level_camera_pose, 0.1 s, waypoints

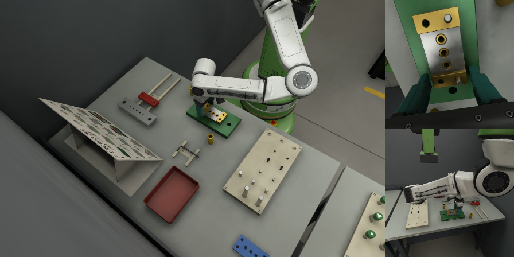R -2 941 695, 0 100 0, -61 0 -79, 66. Base. Camera 993, -5 85 53, 100 6 0
R499735424500600500439500421066 B500500500

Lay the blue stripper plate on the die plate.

R499730424500600500438500421066
